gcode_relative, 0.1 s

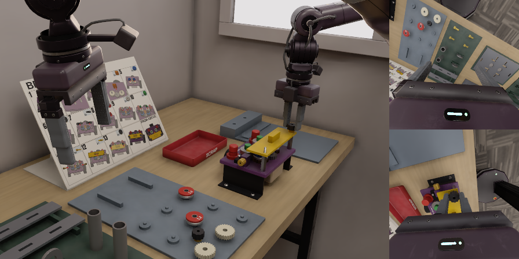R 440 -377 139, 0 0 -100, -99 14 0, 25. L 523 285 303, -4 -14 -99, -36 93 -11, 110. Base. Camera 85 652 541, 51 -77 -38, -82 -57 3

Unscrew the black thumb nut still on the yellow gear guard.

T1 G91 G1 X-0.2 Y-0.4 Z0.5 A0.0 B0.0 C12.4 S19.9
